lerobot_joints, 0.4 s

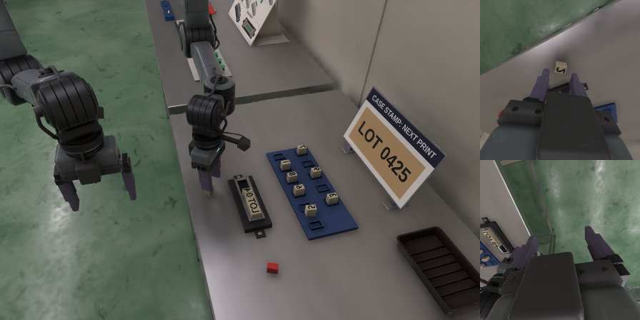R joints 20 -7 -27 91 8 -112 20, 489 -36 207, 0 0 -100, 0 -100 0, 94. L joints -12 -2 0 105 -37 -93 -89, 345 191 53, 0 0 -100, -81 58 0, 42. Torso joints 622. Base. Camera 1000 94 712, -72 19 -67, 26 97 0
{"right_j1.pos": 19.8, "right_j2.pos": -6.9, "right_j3.pos": -26.8, "right_j4.pos": 91.3, "right_j5.pos": 7.8, "right_j6.pos": -112.2, "right_j7.pos": 20.2, "right_grip.pos": 100, "left_j1.pos": -12.4, "left_j2.pos": -1.8, "left_j3.pos": 0.1, "left_j4.pos": 104.8, "left_j5.pos": -36.8, "left_j6.pos": -93.1, "left_j7.pos": -89.5, "left_grip.pos": 45, "t1.pos": 622.0, "forward.pos": 0.0, "left.pos": 0.0, "turn_left.pos": 0.0}

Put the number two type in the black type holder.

{"right_j1.pos": 19.8, "right_j2.pos": -6.9, "right_j3.pos": -26.8, "right_j4.pos": 91.2, "right_j5.pos": 7.8, "right_j6.pos": -112.1, "right_j7.pos": 20.2, "right_grip.pos": 100, "left_j1.pos": -12.2, "left_j2.pos": -0.9, "left_j3.pos": -0.5, "left_j4.pos": 103.5, "left_j5.pos": -36.5, "left_j6.pos": -91.8, "left_j7.pos": -88.9, "left_grip.pos": 41, "t1.pos": 622.0, "forward.pos": 0.0, "left.pos": 0.0, "turn_left.pos": 0.0}
